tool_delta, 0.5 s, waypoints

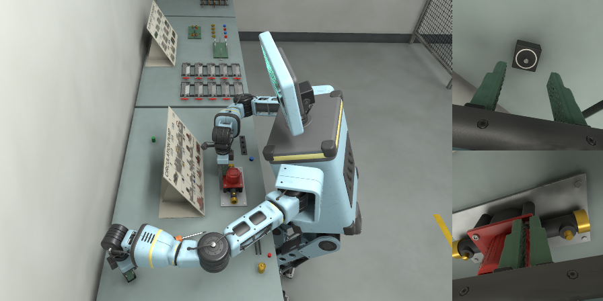R 44 1194 1071, 9 99 -8, 4 7 100, 7. L -300 1195 590, 0 100 0, 61 0 -79, 50. Base. Camera 1260, 3 70 71, 100 -4 0

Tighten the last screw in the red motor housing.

R501501502500500629493 L499500500 B500500500
